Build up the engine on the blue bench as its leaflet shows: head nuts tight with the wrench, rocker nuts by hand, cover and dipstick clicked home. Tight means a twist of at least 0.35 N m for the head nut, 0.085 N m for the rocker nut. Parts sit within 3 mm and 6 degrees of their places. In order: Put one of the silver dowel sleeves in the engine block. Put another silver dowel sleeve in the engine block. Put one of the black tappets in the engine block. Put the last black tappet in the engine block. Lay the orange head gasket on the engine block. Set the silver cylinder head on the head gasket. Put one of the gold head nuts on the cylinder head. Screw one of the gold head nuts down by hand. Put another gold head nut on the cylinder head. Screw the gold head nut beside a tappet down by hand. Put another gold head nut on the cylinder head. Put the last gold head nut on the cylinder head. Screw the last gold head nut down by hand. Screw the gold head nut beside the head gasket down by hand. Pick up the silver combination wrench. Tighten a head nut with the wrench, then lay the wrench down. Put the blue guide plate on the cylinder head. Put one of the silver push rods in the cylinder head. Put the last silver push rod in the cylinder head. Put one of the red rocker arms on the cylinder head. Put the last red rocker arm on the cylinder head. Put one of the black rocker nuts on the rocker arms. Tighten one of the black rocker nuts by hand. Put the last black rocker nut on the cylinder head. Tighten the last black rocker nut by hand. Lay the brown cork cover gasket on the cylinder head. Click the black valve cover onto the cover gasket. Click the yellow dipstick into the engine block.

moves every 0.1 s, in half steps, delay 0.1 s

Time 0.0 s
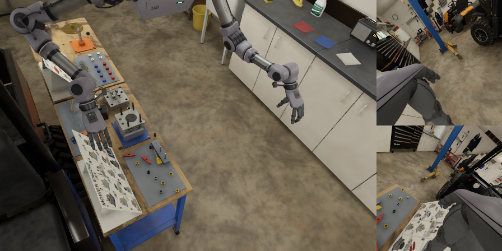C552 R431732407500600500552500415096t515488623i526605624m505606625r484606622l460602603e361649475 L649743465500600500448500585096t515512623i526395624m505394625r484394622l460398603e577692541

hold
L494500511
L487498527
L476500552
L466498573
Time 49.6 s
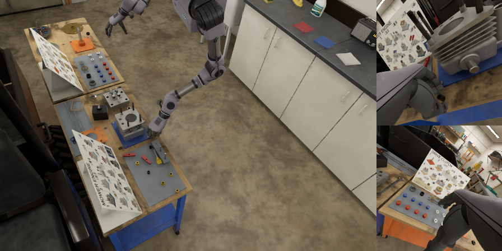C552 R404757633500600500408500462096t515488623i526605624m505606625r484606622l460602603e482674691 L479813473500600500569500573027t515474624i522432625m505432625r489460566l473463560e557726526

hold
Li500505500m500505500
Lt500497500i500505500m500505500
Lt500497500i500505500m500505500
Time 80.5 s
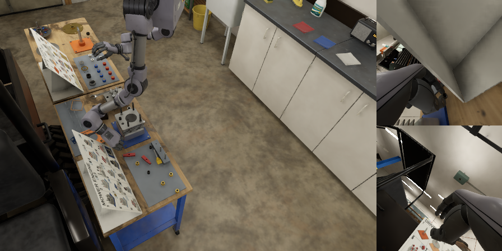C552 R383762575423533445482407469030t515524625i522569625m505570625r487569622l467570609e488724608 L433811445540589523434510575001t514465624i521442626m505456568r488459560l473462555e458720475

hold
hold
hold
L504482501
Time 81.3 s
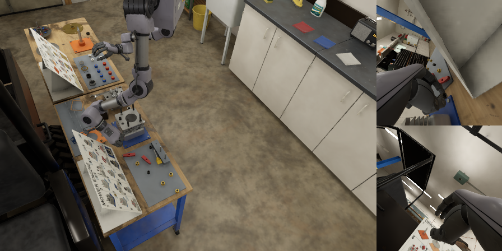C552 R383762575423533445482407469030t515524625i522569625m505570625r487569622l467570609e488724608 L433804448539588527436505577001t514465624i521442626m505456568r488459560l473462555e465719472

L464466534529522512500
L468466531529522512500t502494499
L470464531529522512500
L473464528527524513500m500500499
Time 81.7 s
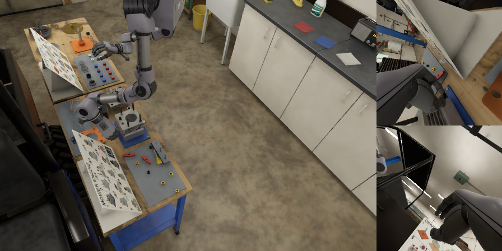C552 R383762575423533445483407469030t515524625i522569625m505570625r487569622l467570609e488724608 L425797455537585538450484585001t514465624i521442626m505456568r488459560l473462555e469717468

L475464526527524513500
L476466523525524511500
L478466523525526511500
L483468524523526511500
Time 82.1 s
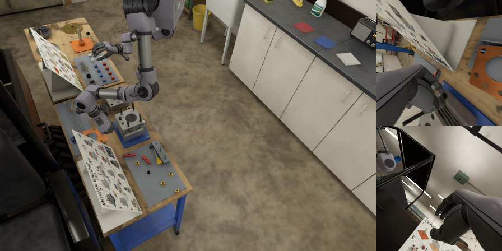C552 R383762575423533445483407469030t515524625i522569625m505570625r487569622l467570609e488724608 L420789461538580546467465588001t514465625i521442626m505456567r488459560l473462555e472714463

L485468524523528513500
L486470521523528511500
L488472519523528511500
L492474518523526511500
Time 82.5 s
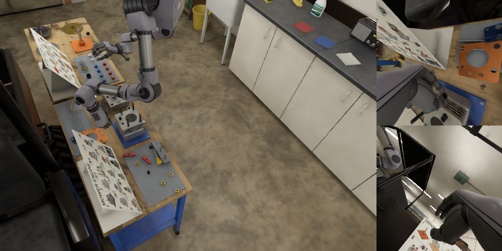C552 R383762575423533445482407469030t515524625i522569625m505570625r487569622l467570609e488724608 L417782466541576551489449585001t514465625i521442626m505456567r488459560l473462555e475711458

L494474518523528511500
L494476518523528511500
L494478518523528511500
L497480517522528510500
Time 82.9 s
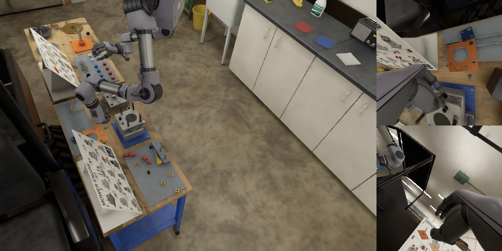C552 R383762575423533445482407469030t515524625i522569625m505570625r487569622l467570609e488724608 L416777470546571554510435576001t514465625i521442626m505456567r488459560l473462555e477707452

L499482516522528510500
L499486515523528511500
L501488512523528511500
L502490510522526510500
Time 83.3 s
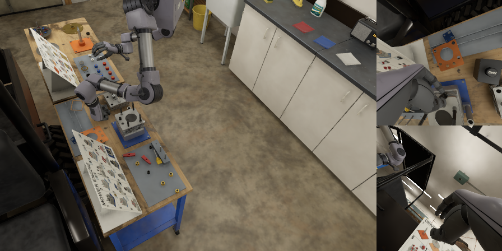C552 R383762575423533445482407469030t515524625i522569625m505570625r487569622l467570609e488724608 L416774473552566555530426561001t514465625i521442626m505456567r488459560l473462555e477702445

L504492507524526509500
L505494503525526511500
L506498499525526511500
L507502494527526511500
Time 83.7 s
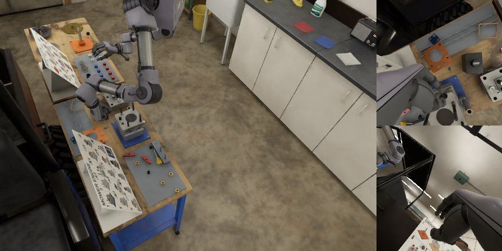C552 R383762575423533445482407469030t515524625i522569625m505570625r487569622l467570609e488724608 L417772475558560555545420540001t514465625i521442626m505456567r488459560l473462555e477695438

L508506490527524511500
L510508481527522513500t501494498i499506498
L513512475527522513500
L513516466528520515500m500500499r500500499l500500499
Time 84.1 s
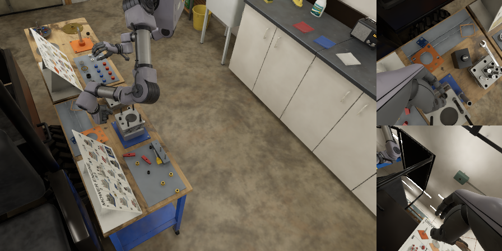C552 R383762575423533445482407469030t515524625i522569625m505570625r487569622l467570609e488724608 L419773472563554555557419515000t514465624i521442626m505456567r488459560l473462555e475688432

L514520460528518516500
L517520455528516518500r500499499
L519520457527514521500
L523520464527512523500
